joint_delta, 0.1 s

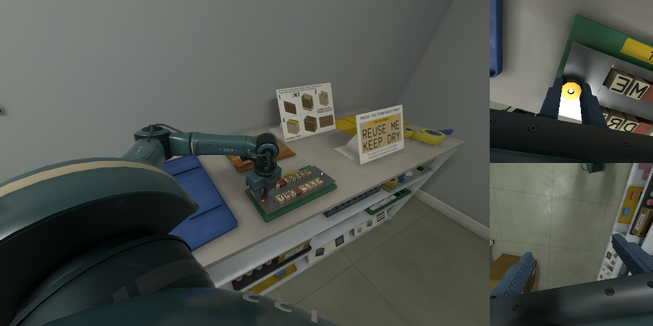R joints -4 110 28 126 -61 96 -137, 306 -329 1148, 0 0 -100, 0 100 0, 110. L joints 64 62 -73 112 -104 88 125, 413 287 915, 0 0 -100, 98 -21 0, 25. Torso joints 428. Base. Head 44 38. Camera 92 60 1368, 57 55 -61, 70 -72 0

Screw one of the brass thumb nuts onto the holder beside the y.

R502499500501500501501500 L506504492504502496212488 B500500500 E499500
